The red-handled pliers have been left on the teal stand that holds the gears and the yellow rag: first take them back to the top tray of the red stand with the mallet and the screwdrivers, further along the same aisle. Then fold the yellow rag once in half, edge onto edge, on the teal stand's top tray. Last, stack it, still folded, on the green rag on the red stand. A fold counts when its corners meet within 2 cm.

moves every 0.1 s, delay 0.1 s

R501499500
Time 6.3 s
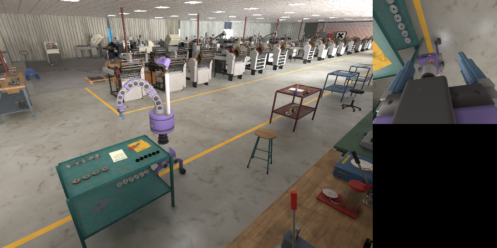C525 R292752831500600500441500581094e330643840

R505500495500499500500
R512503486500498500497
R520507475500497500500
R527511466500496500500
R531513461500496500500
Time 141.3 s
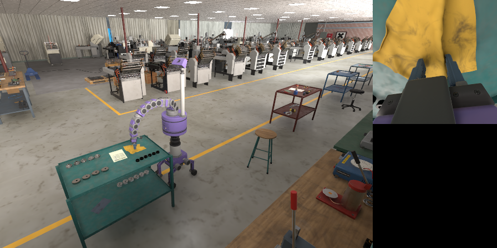C525 R349810741500600500489500599044e377700767

R501501500
R500501501
R500500501
R500501501500500500497
R501501503500500500540
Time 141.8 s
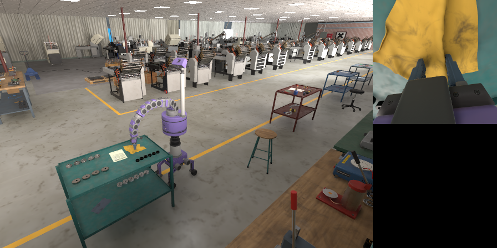C525 R349811741500600500489500599044e377701767

R503500507500500500540
R505500510500500500540
R506500510500500499540
R507500510500500499534
R506500510
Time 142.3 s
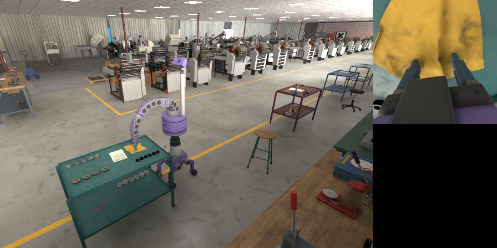C525 R351811744500600500489500599073e377700769

R506500511
R506500511
R505500509
R503500505
hold
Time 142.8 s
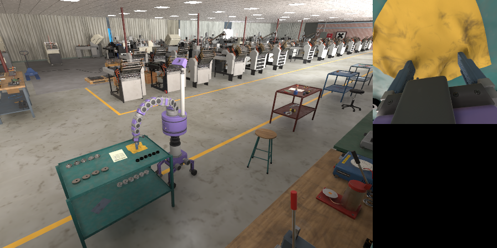C525 R354811748500600500489500599093e376697771

hold
R500489501
R500476502500499500490
R500464505499495500488
R501460509500490500471
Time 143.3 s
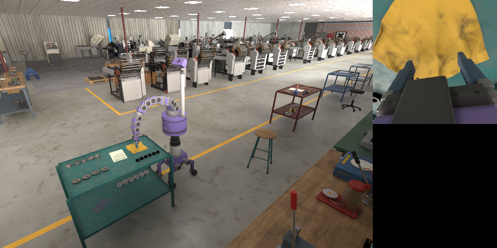C525 R354804748500600500488500599088e377693773

R502459513500486500500
R503459515500483500470
R503458517500482499500
R504459517501482499473
R503462515501484499500
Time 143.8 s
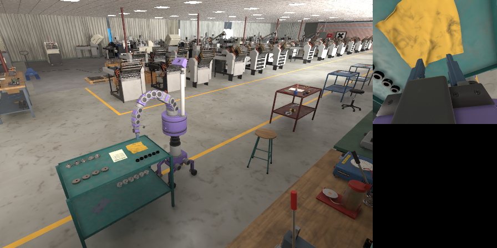C525 R355783755499600499461501592043e378673783

R503466514501485499485
R502474510500488500500
R502483507500493500500
R502492505501496499500
hold
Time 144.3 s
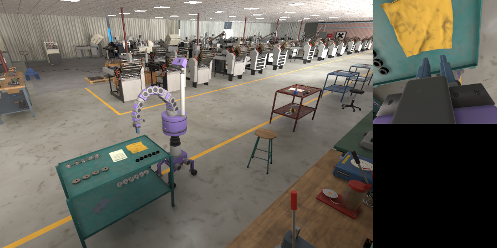C525 R356770760499600499443500582023e380661791

hold
hold
hold
R505508497500503500505
R509520493500506500515
R514532488500508500500
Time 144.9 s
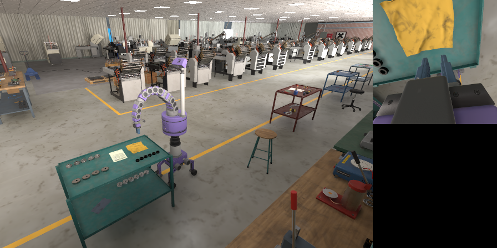C525 R358772759500600500444500583031e380661790

R517539485500510500513
R520542483500511500500
R520542484499512500506
R515538487499510501500
R511533491499507501500
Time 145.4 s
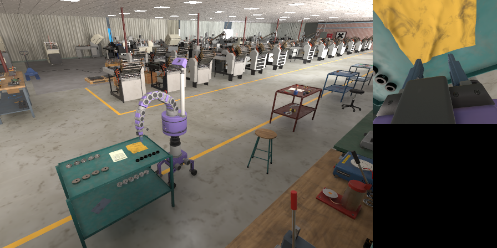C525 R367794751501600501461500592053e383677777

R507529495499504500500
R504524498
R502520500
R501516501
R499508501499500501500
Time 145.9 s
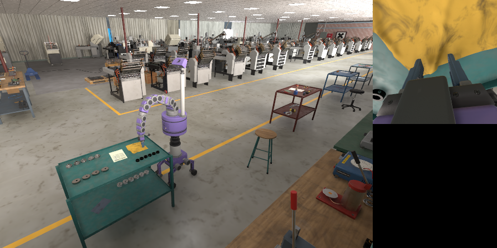C525 R370809748501600501466500594053e384690770

R499501500
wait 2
R500498501
hold
R500499501
R500500502
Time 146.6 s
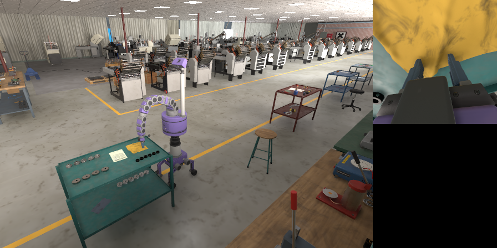C525 R370810748500600500466500594053e384692769

R500500502
R500500501
R500501501
R500501501
R500501502500500500526
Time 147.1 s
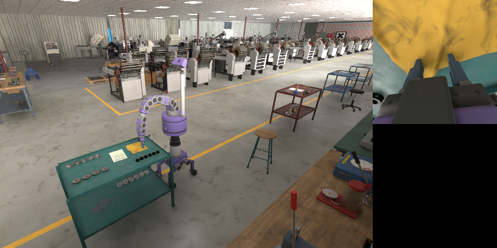C525 R369811748500600500466500594053e383693769

R500501503
R499501504
R499501505
R499501504
hold
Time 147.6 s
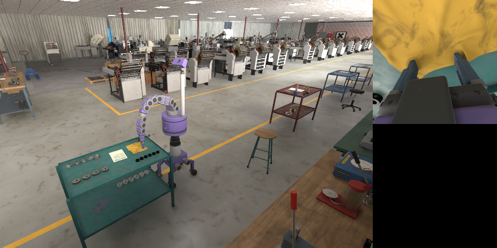C525 R369811749500600500466500594079e383693770

hold
R500490503
R499479504500499500490
R495468507499497500491
R491463512500495499481
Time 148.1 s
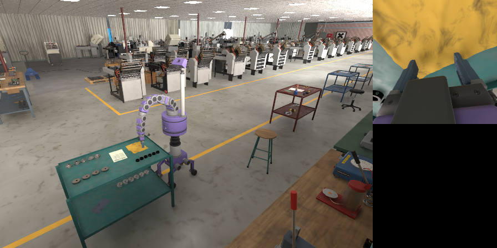C525 R369807750500600500465500594074e383689771

R485461518500493499500
R481461522500491500471
R479463525500491500500
R479463523500491500477
R481467522501491499500
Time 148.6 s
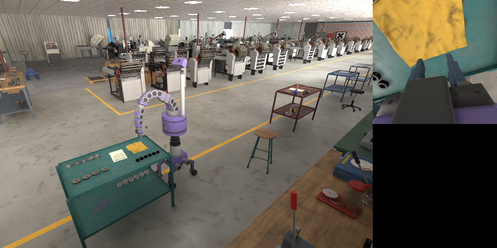C525 R361787759500600499453501588043e379672785

R484470520501492499490
R487477515501494500500
R492485510501496500500
R497493505
hold
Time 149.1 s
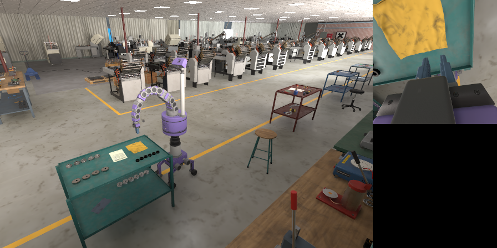C525 R353774768500600499442501582024e376663796

hold
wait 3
R500499500
hold
hold
hold
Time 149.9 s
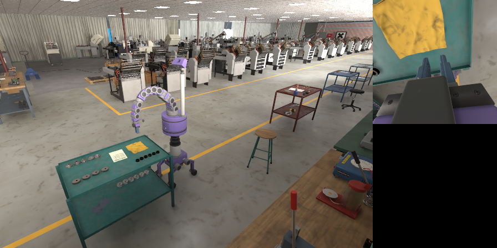C525 R353774768501600500442500582024e376663796

R495509500500499500500
R489520499500498500500
R482533499500497500500
R478540499499496501500
R477544499499496501500
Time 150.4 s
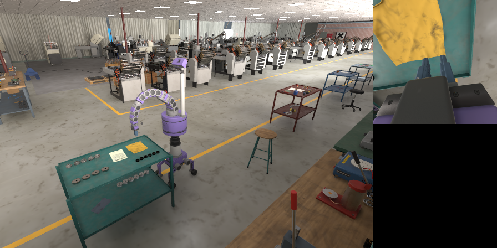C525 R347784767501600500440501580024e372671794

R479543499500497501500
R485540500500497501500
R491534500
R496526501
R499519501
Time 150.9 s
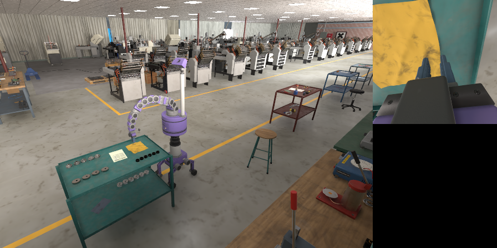C525 R338806766501600500436501577024e365692788

R501510501
hold
hold
hold
R500499501
R499500502500500501500
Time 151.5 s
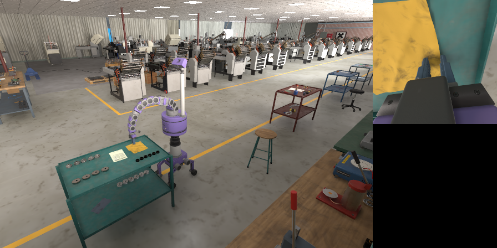C525 R338810766500600500436500577024e365697787

R499500503
R499500502
R500501501
hold
R501501500500500500476
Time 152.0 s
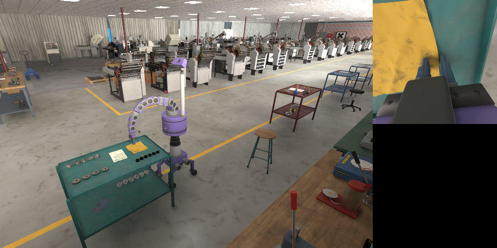C525 R337811767500600500436500577024e365698787

hold
R501501500
R502501500
R502501500
R502501500
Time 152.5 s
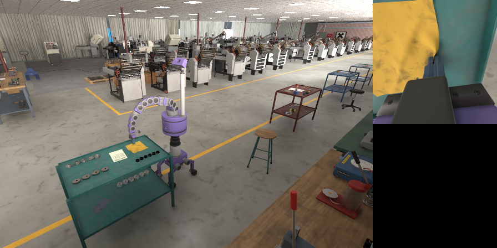C525 R338811767500600500436500577002e365698786

R502501500
hold
R501501500
hold
hold
R504491499503500502500
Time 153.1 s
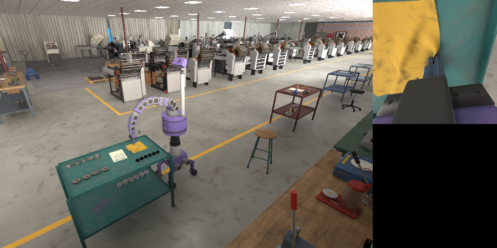C525 R338811766500600500436500577002e365698786

R506483497506500505500
R505483497509500508500
R503490499511500509500
R502495500513501510500
R503495500515501511500
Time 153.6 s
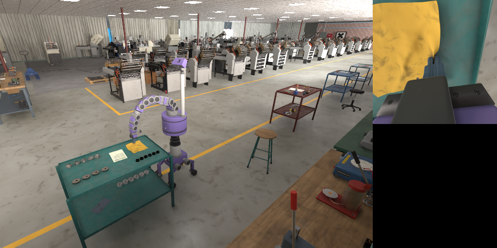C525 R340805764489599512436484576002e371692778

R503495499515500512500
R503495498515500512500
R503495497515500512500
R504496497515500512500
R504496495515500513500
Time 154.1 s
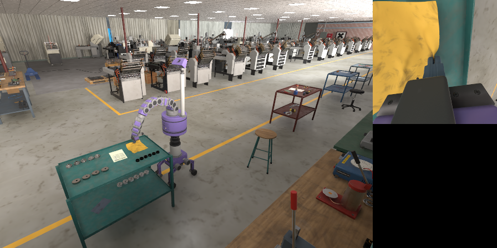C525 R341803763470588537444452568002e384697761

R504497495515500513500
R506497494515499512500
R507497492514499512500
R509498491513500511500
R510498488512500510500
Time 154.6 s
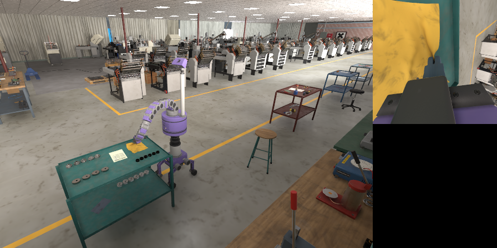C525 R344802759452566558458425551002e398712748

R515500484508500507500
R518500478504500504500
R520500477501500500500
R520500474498499498500
R521500476496500497500
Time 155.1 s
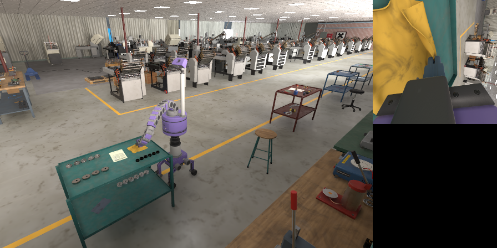C525 R353803748446554565466416542002e409724740

R521502476494500495500
R520504477492500493500
R518505478490500492500
R515507483489500491500
R511508489488500491500
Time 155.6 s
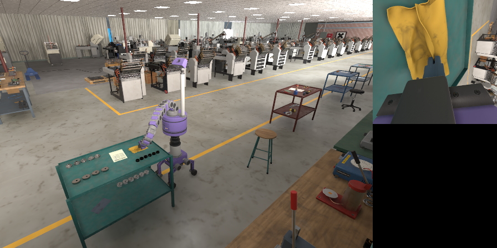C525 R364805735452566558458425551002e414722737

R506506495490500492500
R503503497493500494500
hold
hold
hold
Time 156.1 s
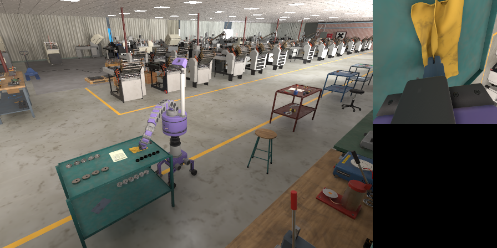C525 R367808731460579547450438560002e411716739

hold
hold
R499499503
hold
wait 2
R500498501500500500513
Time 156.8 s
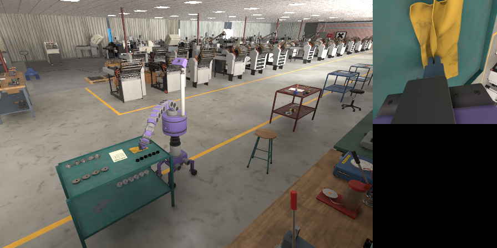C525 R367808732460579547450438560002e411716739

hold
hold
hold
R501498500
R505491496
